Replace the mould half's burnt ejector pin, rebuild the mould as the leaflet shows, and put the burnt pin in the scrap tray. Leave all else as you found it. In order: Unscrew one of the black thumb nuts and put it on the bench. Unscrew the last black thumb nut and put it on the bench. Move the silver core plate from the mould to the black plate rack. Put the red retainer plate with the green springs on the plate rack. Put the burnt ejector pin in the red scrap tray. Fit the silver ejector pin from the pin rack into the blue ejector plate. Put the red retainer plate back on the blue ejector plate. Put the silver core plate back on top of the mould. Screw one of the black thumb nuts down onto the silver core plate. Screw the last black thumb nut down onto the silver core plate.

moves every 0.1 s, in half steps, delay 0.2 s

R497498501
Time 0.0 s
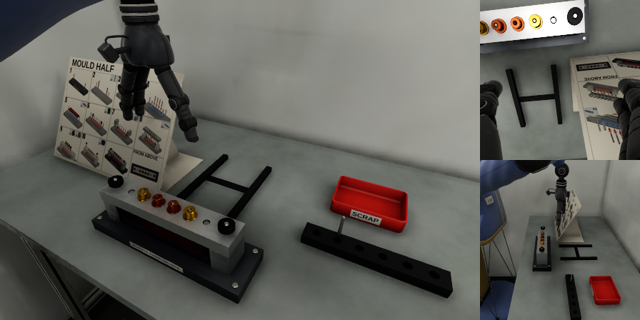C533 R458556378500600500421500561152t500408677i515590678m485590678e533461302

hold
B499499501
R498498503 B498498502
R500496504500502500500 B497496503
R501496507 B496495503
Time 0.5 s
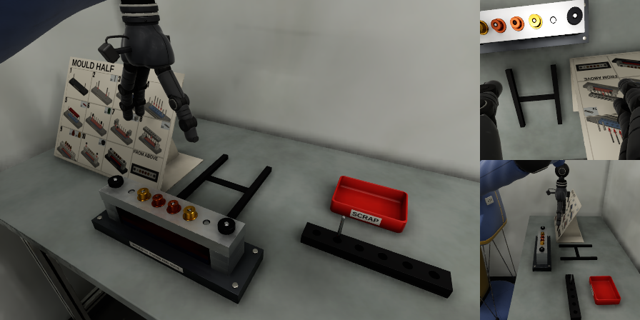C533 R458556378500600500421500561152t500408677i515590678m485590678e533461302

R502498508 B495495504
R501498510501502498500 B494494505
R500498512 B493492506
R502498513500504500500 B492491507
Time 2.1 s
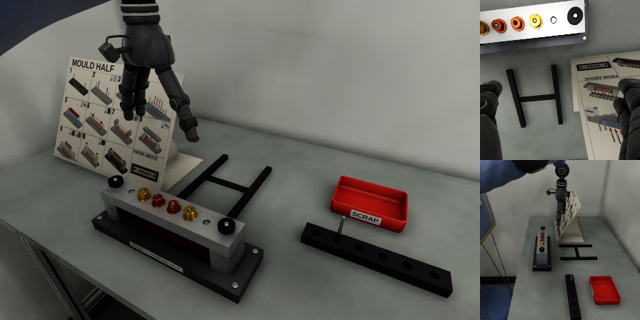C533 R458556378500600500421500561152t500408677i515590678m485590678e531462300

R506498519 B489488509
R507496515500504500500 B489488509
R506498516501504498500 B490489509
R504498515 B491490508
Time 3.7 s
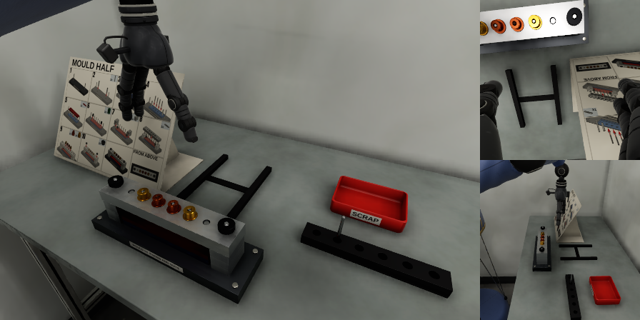C533 R458557378500600500421500561152t500408677i515590678m485590678e529462299

hold
R495498496500502500500t500501500i500499500m500499500
R489502491500510500500t500509500i500491500m500491500e497488495
R478506483500520500500t500512500i500488500m500488500e490470490
R463512469500536500500t500511499i500489499m500489499e486460489
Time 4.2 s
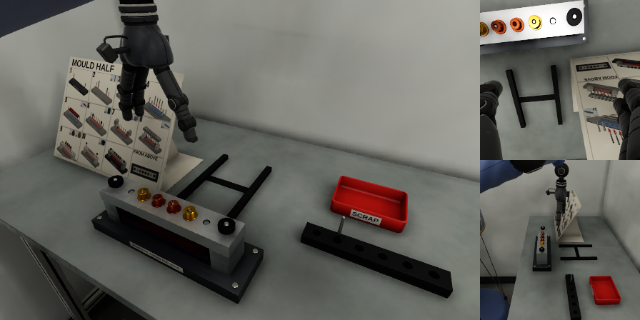C533 R457557378500600500421500562152t500409677i515589678m485589678e530462299

R452518457500550500500t500508499i500490499m500490499e481454488
R445524450500560500500t500507500i500489500m500489500e482466494
R441528446500564500500t500506500i500488500m500488500e492494504
R442526447502562501500t500506500i500488500m500488500e493498505
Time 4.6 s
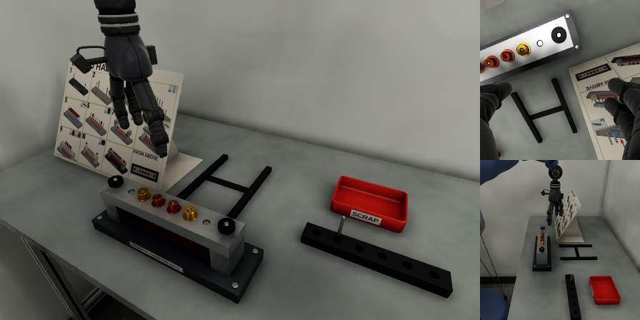C533 R450560371501600500443501582128t500423676i515574678m485574678e526453297

R450522453502556501500t500507500i500488500m500488500e489486501
R461514462499542502500t500508500i500488500m500488500e490490503
R470510474499528502500t500508500i500488500m500488500
R483506486499516502500t500509500i500488500m500488500
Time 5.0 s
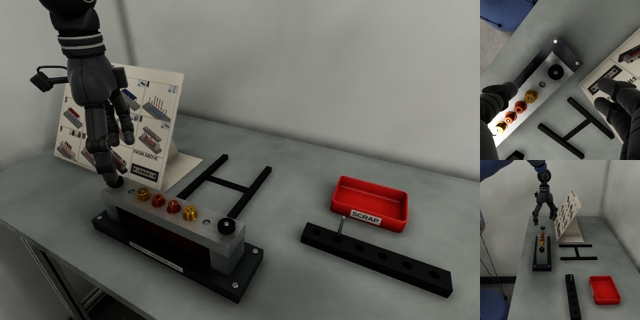C533 R439566361501600500483500599105t500431677i515559678m485559678e522449298

R492502494t500509500i500488500m500488500
Rt500510500i500488500m500488500
Rt500510500i500488500m500488500
Rt500510500i500490500m500490500
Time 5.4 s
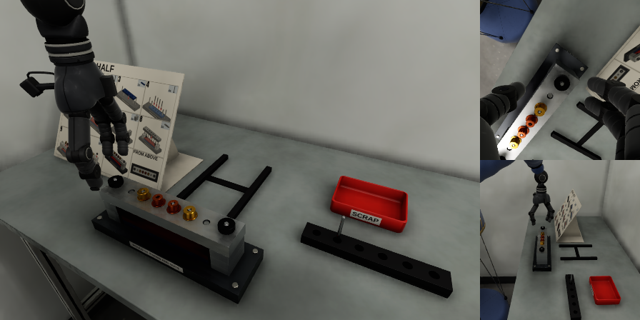C533 R436567358500600500493500600080t500442677i515545678m485545678e521449299

Rt500512500i500495500m500495500
R497496500t500512500i500496500m500496500
R496494499t500512500i500498500m500498500
Rt500504499i500495499m500495499
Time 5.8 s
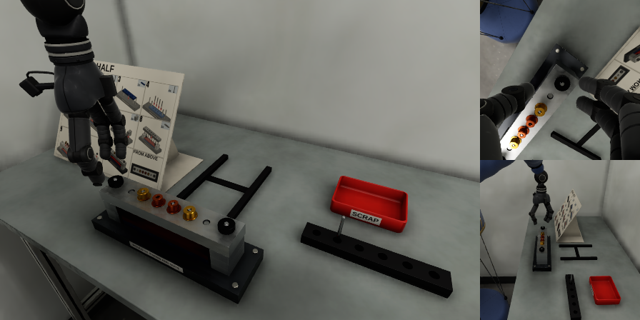C533 R436567358500600500493500600057t500455677i515535678m485535678e521449299

Rt500501500i500499500m500499500
R496498499t500504499i500497499m500497499
Rt500514497i500492498m500492498
R497502500t500505500i500498500m500498500
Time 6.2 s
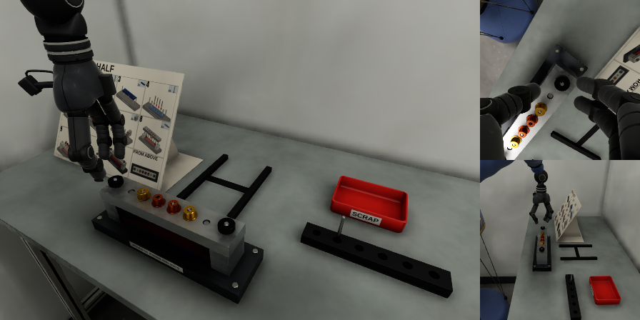C533 R436567358500600500493500600047t500462676i515531678m485531678e521449299

R499514502500498500500t500499501i500501501m500501501
R499526502500496500500t500498502
R500534503500494500500i500501501m500501501
R500536503501494498500
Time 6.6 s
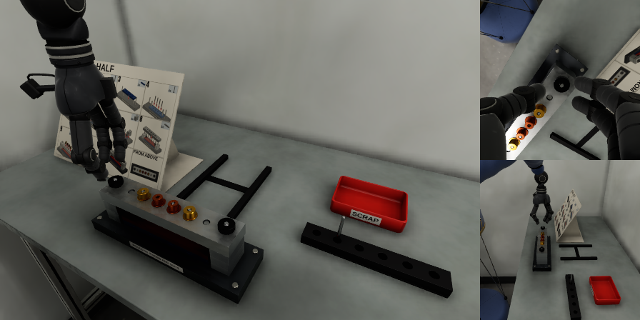C533 R436569358500600499492501600038t500468676i515529678m485529678e521450299

R499532502501494498500e504518511
R496522502e502512507
R497510500500496500500e506510502
Rt500506500i500494500m500494500e507506498
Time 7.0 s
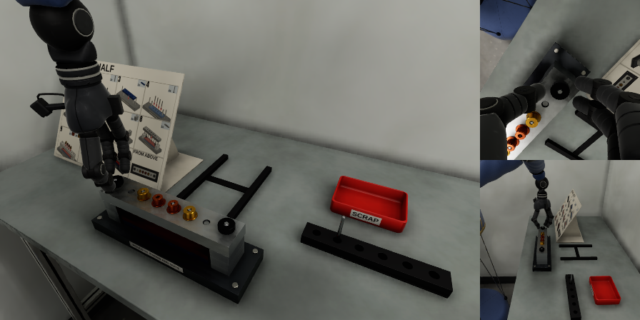C533 R437576359501600500487500599038t500469677i515530678m485529678e522455303

Rt500512500i500488500m500488500
R497498500500498500500t500512500i500487500m500487500
Rt500509500i500492500m500492500
Rt500503498i500500499m500500499
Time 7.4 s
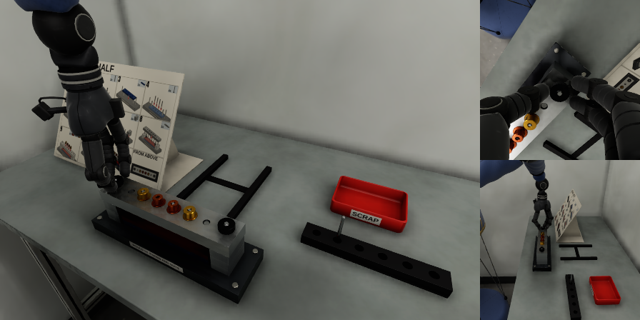C533 R437577359500600500486500599024t500476677i515522678m485522678e522455303

Rt500508495i500499497m500497497
Rt500514493i500495496m500493495
R497498500501488498500t500513494
R499496502503452500500t500515495i500494499m500492498
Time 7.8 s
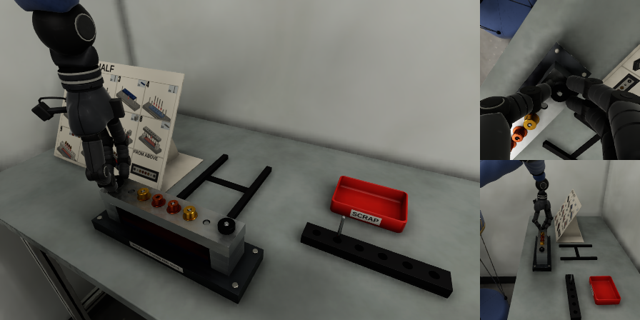C533 R437577359500600499485501599018t500477676i515517676m485519677e522455303

R498496503502418501500i500494499e498488493
R499496504500402500500m500492498
R498496506500400500500
R498498506500400500500e494486495
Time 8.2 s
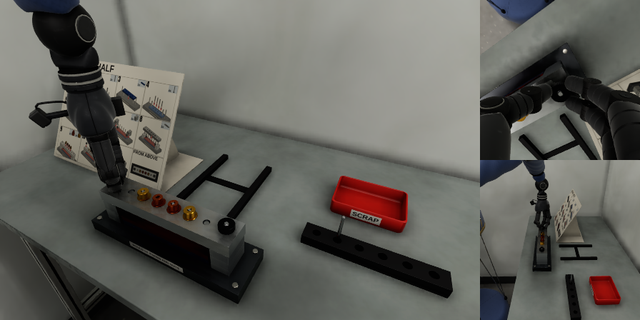C533 R437578359500600500447500585016t500478676i515515676m485518677e521454302

R499498504500400500500
R498498506501400498500e492484497
R497498508501400498500
R497498508500400500500e490484497
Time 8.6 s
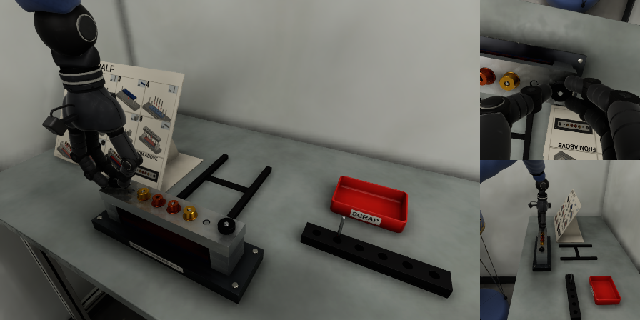C533 R437578359500600500404500528016t500478676i515516676m485518677e519450302

R495500509500400500500e491482495
R494498508502400501500i500493497e491482495
R494498508502400501500e490484497
R492498507502400501500e490486497
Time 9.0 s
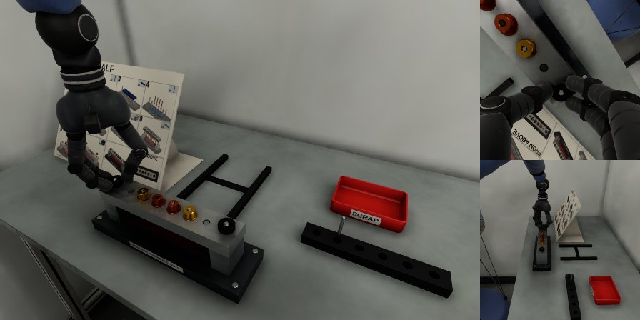C533 R437578359500600500410500457016t500479676i515517677m485518677e517447301

R491498505503400500500e488486499
R491498505503400500500t500511496i500490497e487484497
R491498505500400500500e486484499
R489498504500400500500e488486499
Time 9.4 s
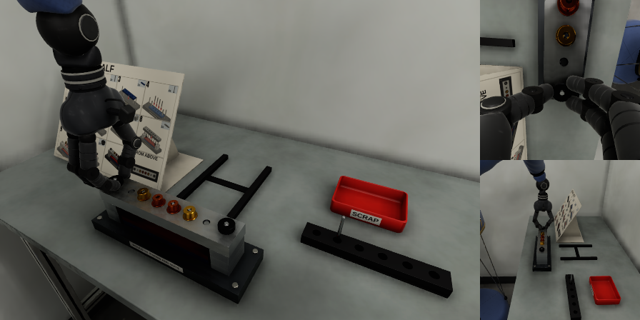C533 R437578360500600500461500408016t500480676i515518676m485519677e514442300

R490498503502400501500e488486499
R489500501502400501500e488484496
R490500500502400501500e485484496
R490498500500400500500i500489496m500489497
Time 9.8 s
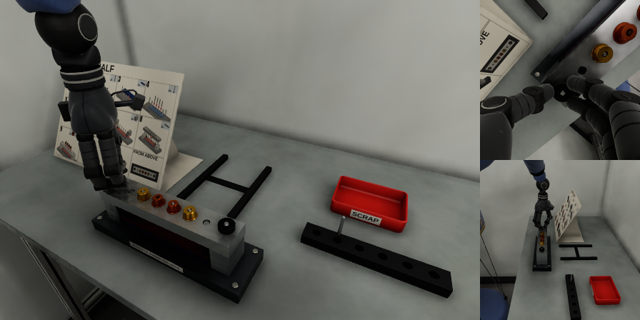C533 R437577360500600500532500405016t500481676i515518677m485520678e511438300

R490500500500398500500
R493500499502400501500e491486495
R494500498502400501500
R494500498502400501500
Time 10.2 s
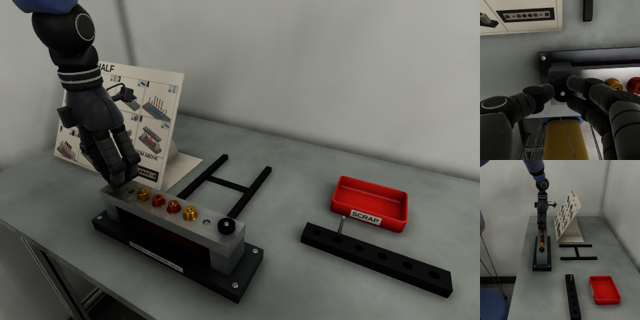C533 R436577359501600499587499451016t500481676i515518677m485521678e507434299

R494500498500400500500e487484495
R496500499499400502500
R496500499499398502500e485484493
R497500500500398500500
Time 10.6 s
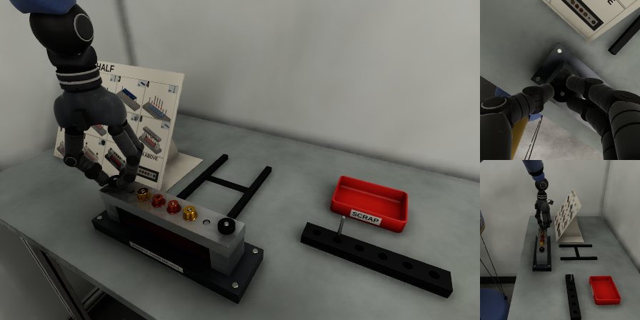C533 R436577359501600500598499521016t500480676i515518676m485520678e504430298

R497498500500420500500t500506498i500495498m500495498
R497496500502458501500t500501500i500501500m500501500
R497496500502486501500t500499500i500502500m500502500
Rt500499499i500504500m500504500
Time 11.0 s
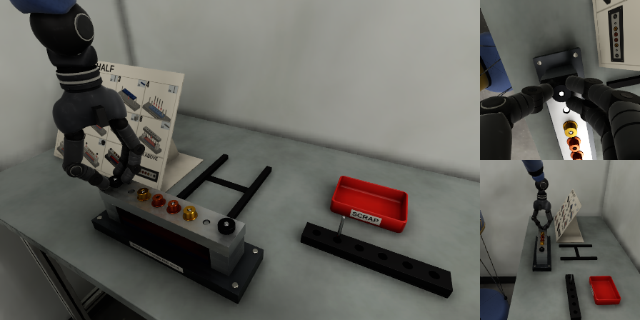C533 R436577359501600500567500574016t500479676i515517676m485519678e500426297

Rt500497499i500504500m500504500
Rt500492500i500509501m500508500
Rt500491500
Rt500494500i500507501
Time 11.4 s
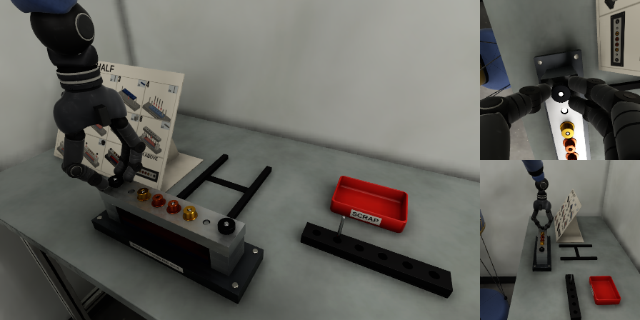C533 R436577359500600500565500576024t500476676i515521676m485524678e500426296

R497498500500504500500t500498500i500504501
R497498500500536500500e506506505
R496498502500574500500
R496498502500594500500
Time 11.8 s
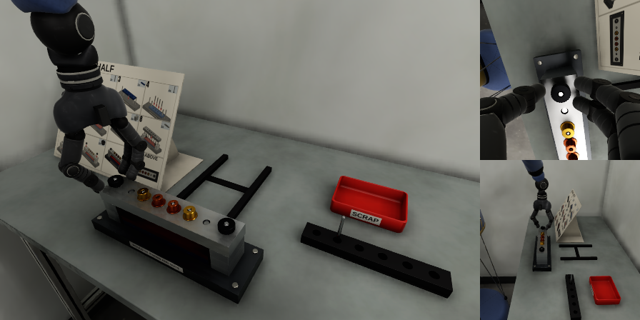C533 R436577359500600500568500573038t500469676i515529678m485529678e501426296

R497498500500598500500e521524506
R497498500500598500500
R497498500500598500500e516522505
R496498502500600500500
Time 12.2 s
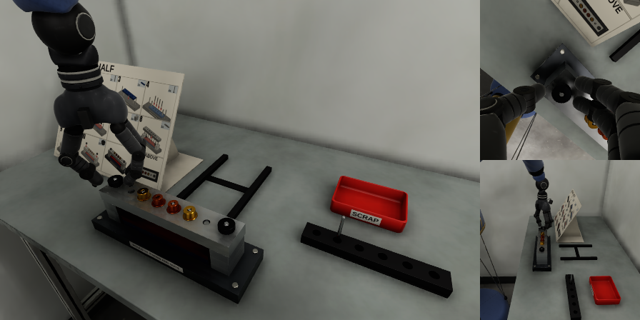C533 R436577359500600500599500514038t500469676i515529678m485530678e504429297

R497498500500600500500
R497500500500598500500e518522506
R499500502500598500500
R497498500500598500500
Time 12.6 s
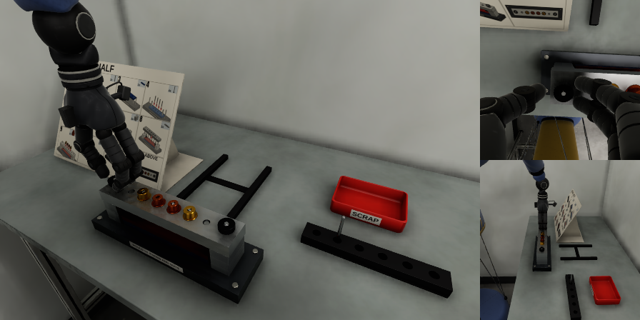C533 R436577360499600500583501444038t500469676i515529678m485530678e508434298

R500498500500598500500e515520504
R500496500500598500500
R498496499498598499500
R498498499498598499500e518524506
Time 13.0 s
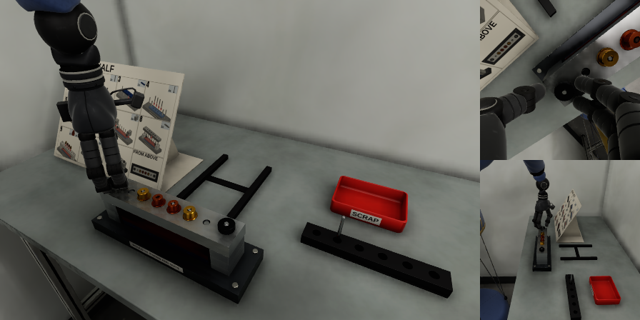C533 R436577360499600501525501403038t500469676i515529678m485530678e511438299

R500498500500598500500
R498498499500600500500e516520502
R500498497500600500500
R500498497500598500500e513518503
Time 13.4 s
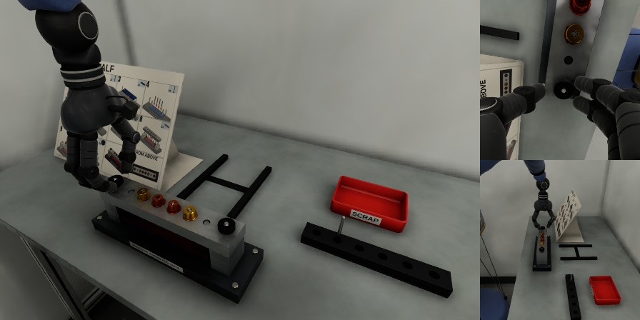C533 R437577360500600500454500411038t500469676i515529678m485530678e514442300

R500498497500598500500
R497498498500598500500
R498500496500598500500e512524504
R498498496498598499500
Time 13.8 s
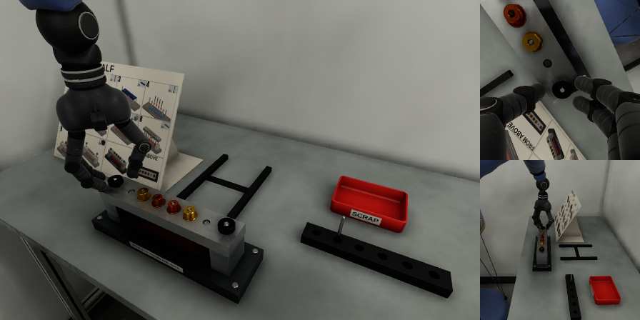C533 R437577360500600501407500464038t500469676i515529678m485530678e517445300

R497496498498598499500e510518503
R494498498500600500500
R495500496500600500500e513520503
R495498496500598500500
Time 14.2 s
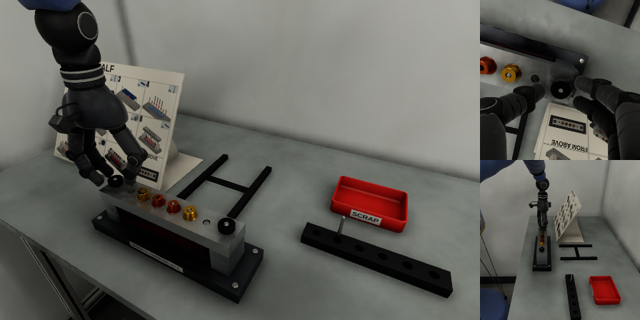C533 R437577360500600500406500535038t500469676i515529678m485530678e519450301

R494498498500598500500e510518503
R496500499500598500500
R496498499500588500500t500505500i500495500m500495500e510518503
R498498499500552500500t500511500i500489500m500489500
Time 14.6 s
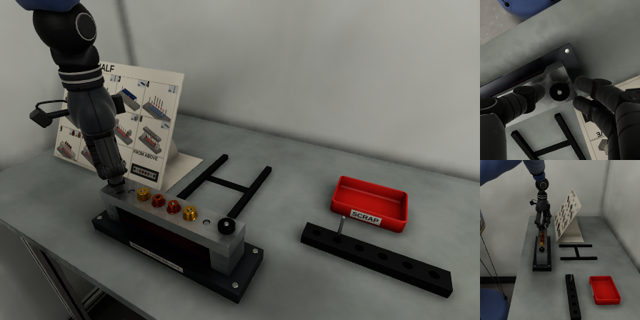C533 R437577359500600500454500589038t500469676i515529678m485530678e521453302

R500498497500520500500t500511500i500489500m500489500
Rt500511500i500488500m500488500
Rt500501500i500501500m500501500
Rt500505497i500499498m500499498
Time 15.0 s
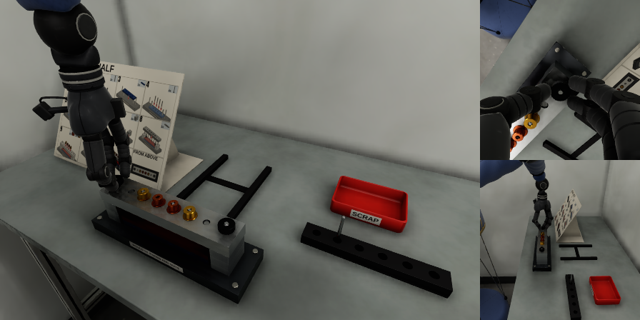C533 R437577359500600500485500599022t500476677i515521678m485521678e523455302

Rt500510494i500495496m500495496
R497498500500488500500t500513494i500492496m500493496
R500496500500452500500t500514495i500492498m500492498
R499496502501416498500i500492498e497486495
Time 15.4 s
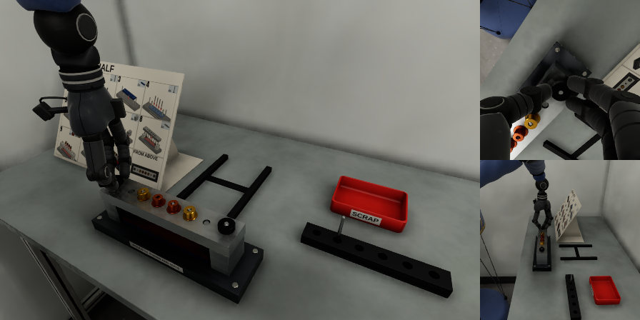C533 R437577359500600500485500599018t500478676i515518677m485519676e523455302

R499496502501402498500
R499496502500400500500e492482494
R500496503500400500500
R499496504500400500500e492482494
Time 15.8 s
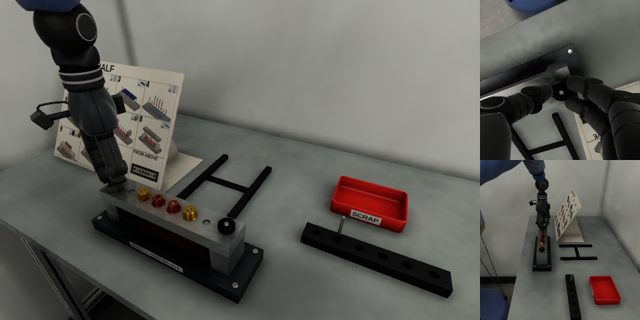C533 R437577359500600500433500574016t500479676i515518677m485518677e521453302

R499496504500400500500
R498496503501400498500
R496498505501400498500e491484498
R496496505500398500500
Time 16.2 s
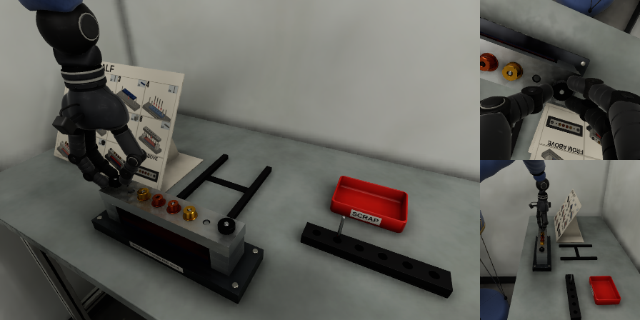C533 R437577359500600500401500511016t500479676i515519677m485518677e519449301

R496496505500398500500e488482496
R496498505500400500500
R495496503501400498500e490482497
R495498503502400501500t500511496i500490496m500492497e488482496
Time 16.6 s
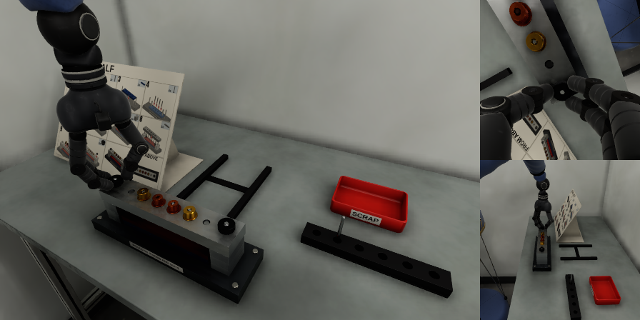C533 R437577360500600500419500441016t500480676i515519677m485519677e517446300

R496498502502400501500
R494496501500400500500
R494498501501400498500e487482497
R494498501503400500500
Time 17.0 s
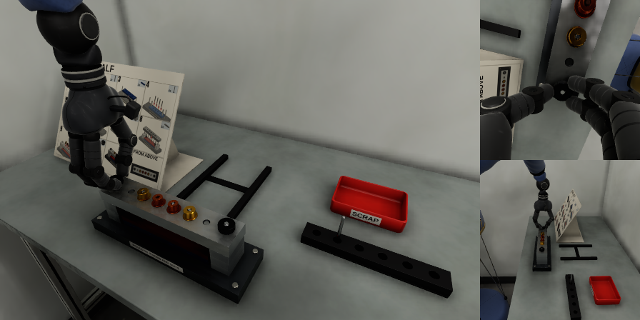C533 R437577360500600500478500402016t500480676i515519677m485519677e514442300

R496498499502400501500e487480495
R496498499500400500500
R496498499500400500500
R497498500500400500500e489484494
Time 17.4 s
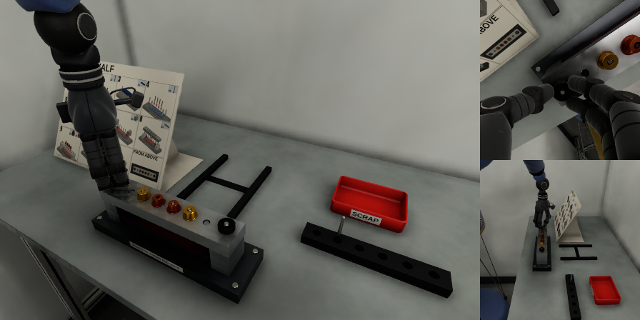C533 R436577359500600500549500413016t500480676i515519677m485519677e511437299

R498498499500400500500
R496498499502400501500e485482493
R496496499502400501500
R498496499502400501500
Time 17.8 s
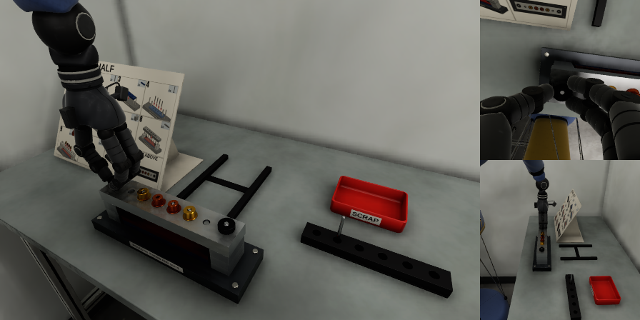C533 R436577359500600499594500467016t500480676i515519677m485519677e507433299

R497498500500400500500e485482496
R497498500501400498500
R497496500501400498500
R499496502500420500500t500506498i500496499m500496499e491486493
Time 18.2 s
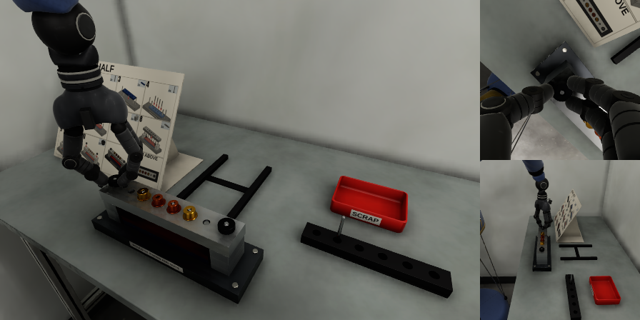C533 R436577359500600499592500538016t500480676i515519677m485519677e504429297

R499494502500456500500t500501500i500501500m500500501
R499492502t500499500i500502500m500502500
Rt500498500i500503500m500503500
Rt500497499i500504500m500504499
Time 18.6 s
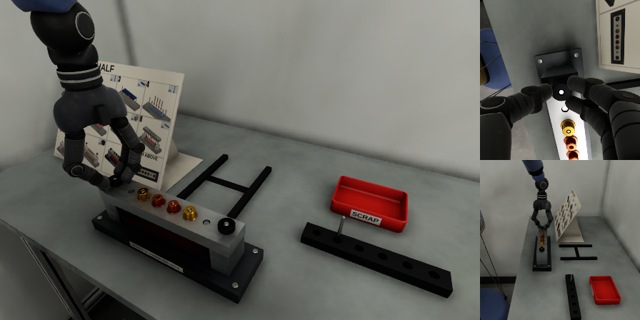C533 R437577359500600500565500576018t500478676i515519677m485519678e500426296

Rt500493499i500508500m500508500
Rt500492500i500507501
Rt500494501i500506501m500506501
R498498499500506500500t500498501
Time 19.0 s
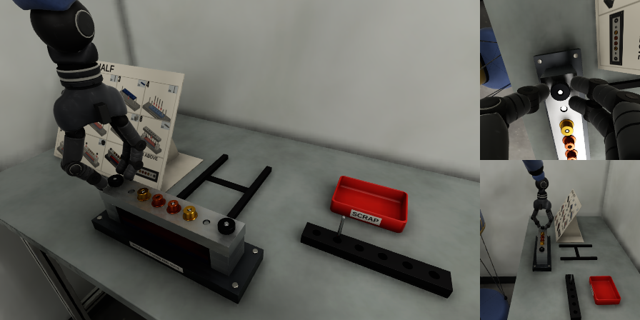C533 R437576359500600500565500576030t500473676i515525677m485525677e500425296

R497498500500540500500
R496500502500576500500e519518505
R496500502500594500500m500501500
R494498501500598500500e521522506
